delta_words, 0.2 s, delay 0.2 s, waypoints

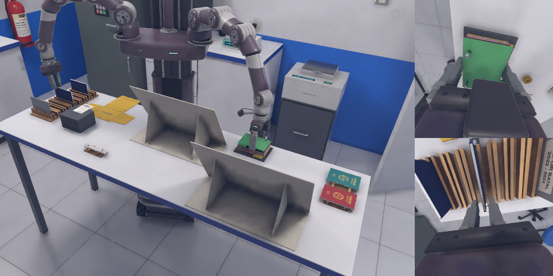R -788 810 1663, 8 100 -4, -47 0 -88, 24. L 253 864 1259, 0 100 0, -49 0 -87, 89. Base. Camera 915, 2 56 83, 100 -3 0

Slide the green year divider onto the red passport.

R left 1 down 14 tipaway 0 L left 1 down 4 near 1 tipnear 1 close 11 B500499500
